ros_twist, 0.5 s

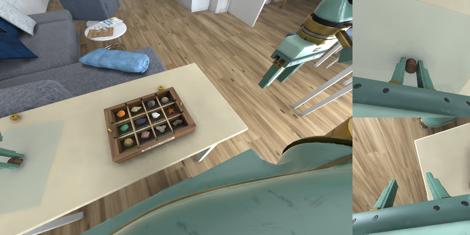R 320 -407 978, 0 0 -100, 5 100 0, 62. L 464 437 818, 0 0 -100, -98 20 0, 23. Base. Camera 184 -27 1230, 46 -20 -86, -40 -92 0

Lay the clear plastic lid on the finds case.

right_twist: {linear: {x: 0.000, y: 0.000, z: 0.000}, angular: {x: 0.00, y: 0.00, z: 0.00}}
right_gripper: {position: 0.062}
left_twist: {linear: {x: 0.001, y: 0.000, z: 0.064}, angular: {x: 0.00, y: 0.00, z: 0.00}}
left_gripper: {position: 0.000}
cmd_vel: {linear: {x: 0.000, y: 0.000}, angular: {z: 0.000}}
